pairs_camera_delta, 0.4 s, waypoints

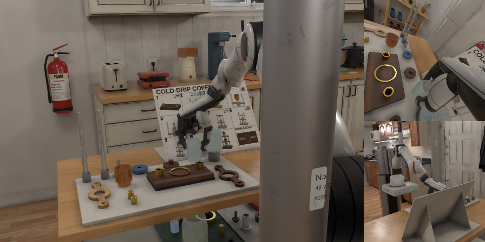R 42 86 1192, 4 97 25, -92 -6 38, 30, tips 21 29 176, 21 99 178, 9 62 97, -14 57 88, -30 57 79. Camera 466, -4 -97 -25

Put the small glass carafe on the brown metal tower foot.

position x=-25 y=-20 z=-68 rotation rx=+0.0 ry=-0.5 rz=-0.1 grip=-15 thumb thumb_x=+1 thumb_y=+16 thumb_z=-3 index index_x=+2 index_y=-16 index_z=-3 middle middle_x=+0 middle_y=+0 middle_z=-6 ring ring_x=-1 ring_y=+2 ring_z=-6 little little_x=+0 little_y=+2 little_z=-5
